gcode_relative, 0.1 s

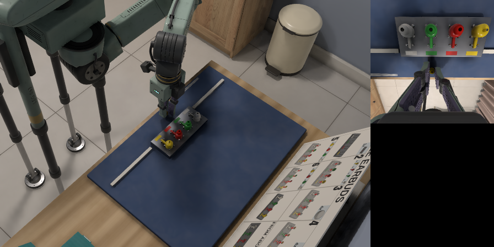R 506 34 41, 0 0 -100, -2 -100 0, 10. Base. Camera 932 -541 1006, -30 49 -82, 78 62 8

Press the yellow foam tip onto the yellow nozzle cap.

G91 G1 X1.5 Y-1.8 Z10.7 A0.0 B0.0 C0.0 S7.4
